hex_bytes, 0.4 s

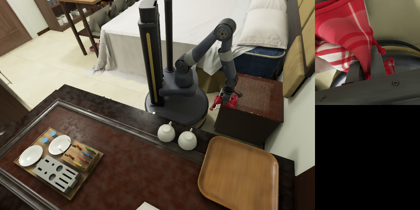R 434 979 837, -1 100 0, -43 0 -90, 11. Base. Camera 996, -6 75 65, 100 8 0

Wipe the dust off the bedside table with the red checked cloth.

9B3431801800800800F25800800800
